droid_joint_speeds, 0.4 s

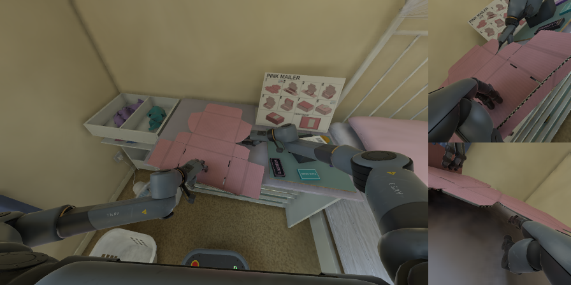R joints 60 47 -97 52 -2 45 68, 656 -154 754, 10 29 -95, 31 90 31, 49, tips 28 82 93, 33 142 96, 6 153 101, -22 144 97. L joints 17 64 -64 135 -1 -53 64, 426 88 796, 14 -7 -99, -89 43 -15, 75, tips 17 -1 124, 28 -92 125, 6 -92 124, -17 -92 121. Torso joints 609. Base. Head 3 48. Camera 129 4 1362, 67 4 -74, 5 -100 0

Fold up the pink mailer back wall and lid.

[0.00, 0.00, 0.00, -0.01, 0.00, 0.00, 0.00, 0.48, 0.000, 0.000, 0.000, 0.000, 0.000, 0.000, 0.000, 0.000, 0.000, 0.000, 0.000, 0.000, 0.05, -0.22, 0.00, -0.07, -0.02, -0.31, 0.11, 0.22, 0.000, 0.000, 0.000, 0.000, 0.000, 0.000, 0.000, 0.000, 0.000, 0.000, 0.000, 0.000, 0.000, 0.000, 0.000, 0.000, 0.00, 0.00]
